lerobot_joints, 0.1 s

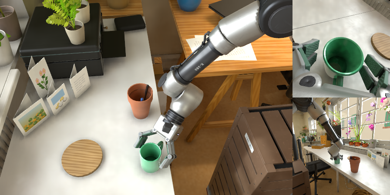R joints -77 52 94 94 40 44, 246 595 62, -53 59 -61, 74 67 0, 104. Camera -195 641 871, 66 -5 -75, -10 -100 -1
{"j1.pos": -77.3, "j2.pos": 52.0, "j3.pos": 94.5, "j4.pos": 93.6, "j5.pos": 40.3, "j6.pos": 44.1, "grip.pos": 93}

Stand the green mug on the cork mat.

{"j1.pos": -77.3, "j2.pos": 52.0, "j3.pos": 94.5, "j4.pos": 93.6, "j5.pos": 40.3, "j6.pos": 44.2, "grip.pos": 58}
